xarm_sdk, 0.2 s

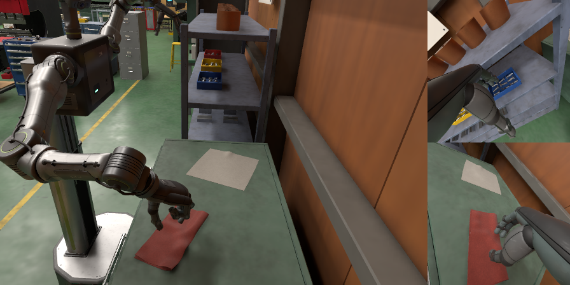R 573 -712 1155, -1 -1 -100, 78 62 -1, 41, tips 18 26 148, 28 85 149, 7 85 149, -12 48 78, -25 47 71. L 399 406 1498, 0 0 -100, -100 0 0, 114, tips 18 13 147, 25 -124 148, 5 -125 149, -15 -125 145, -33 -123 122. Camera 681 -1287 1707, 0 88 -47, 100 2 5
right.set_servo_cartesian([573.4, -711.5, 1154.7, -179.3, 0.0, 128.6])
right.set_gripper_position(309)
right.move_thumb(18.0, 26.0, 148.2)
right.move_index(28.0, 85.4, 149.3)
right.move_middle(7.2, 85.1, 148.9)
right.move_ring(-11.8, 48.1, 78.5)
right.move_little(-25.2, 46.5, 70.8)
left.set_servo_cartesian([399.2, 406.5, 1497.9, 179.9, 0.1, -90.1])
left.set_gripper_position(850)
left.move_thumb(17.9, 12.6, 147.0)
left.move_index(25.1, -124.1, 148.4)
left.move_middle(4.8, -124.5, 149.1)
left.move_ring(-14.9, -125.2, 144.7)
left.move_little(-33.4, -123.0, 122.4)

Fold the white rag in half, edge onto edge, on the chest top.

right.set_servo_cartesian([608.5, -653.9, 1162.3, -179.7, -0.3, 121.6])
right.set_gripper_position(263)
right.move_thumb(18.0, 31.0, 147.2)
right.move_index(28.0, 82.4, 149.3)
right.move_middle(7.2, 82.1, 148.9)
right.move_ring(-11.8, 48.1, 77.4)
right.move_little(-25.6, 46.5, 70.9)
left.set_servo_cartesian([399.9, 406.3, 1497.7, 180.0, 0.0, -90.1])
